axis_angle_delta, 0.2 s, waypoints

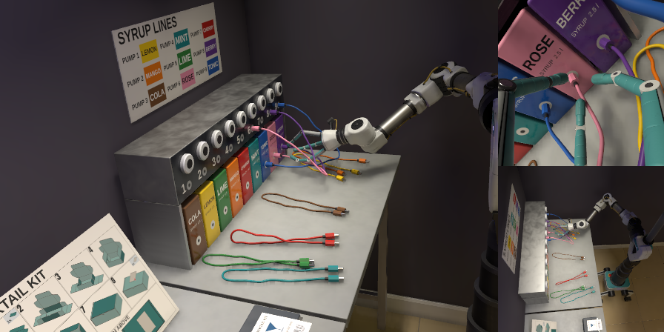R 739 -379 960, 93 -6 -35, -36 -21 -91, 39, tips 0 -27 200, 21 12 199, -23 12 200. Base. Camera 143 1255 1681, 40 -82 -41, -91 -39 -10

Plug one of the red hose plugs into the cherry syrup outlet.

position: -4.6 -1.1 3.1; rotation: 0.86 0.22 -0.47 8.9; gripper: 3.1; thumb: 0.0 0.5 0.0; index: -0.3 -0.1 0.0; middle: 0.4 -0.2 0.0
base: 0.0 0.0 0.0
